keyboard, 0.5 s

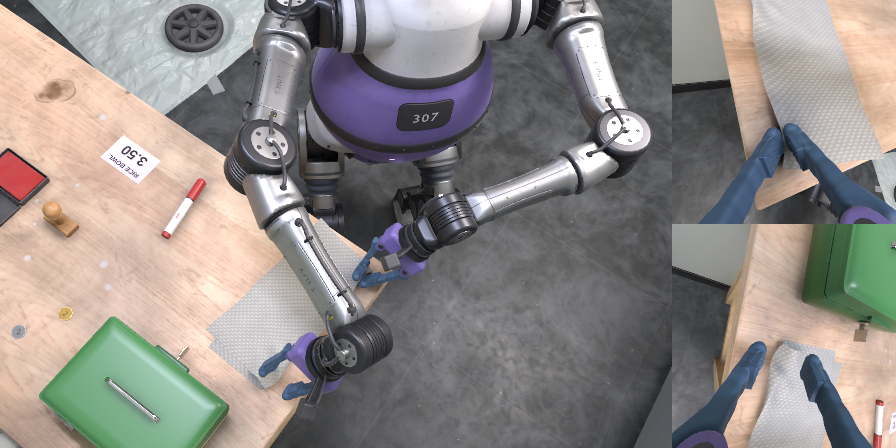R -27 1054 217, -56 83 -7, -70 -42 58, 40. L 116 1088 411, -63 74 -22, -70 -42 58, 2. Camera 1108, 6 90 43, 100 -6 0

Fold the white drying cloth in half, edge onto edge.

L> x2
